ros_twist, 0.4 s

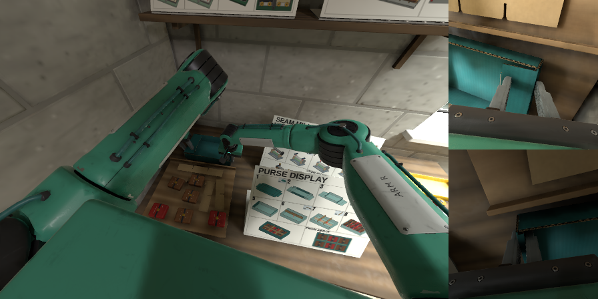R 608 135 889, 14 0 -99, -7 100 -1, 9. L 595 374 919, 12 -28 -95, -6 96 -29, 38. Base. Head 17 49. Camera 131 24 1529, 63 19 -75, 29 -96 0

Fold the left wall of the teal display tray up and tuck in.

right_twist: {linear: {x: 0.000, y: 0.000, z: 0.000}, angular: {x: 0.00, y: 0.00, z: 0.00}}
right_gripper: {position: 0.000}
left_twist: {linear: {x: 0.001, y: -0.003, z: -0.009}, angular: {x: 0.27, y: 0.01, z: 0.00}}
left_gripper: {position: 0.038}
cmd_vel: {linear: {x: 0.000, y: 0.000}, angular: {z: 0.000}}
head: {pan: 0.00, tilt: 0.00}
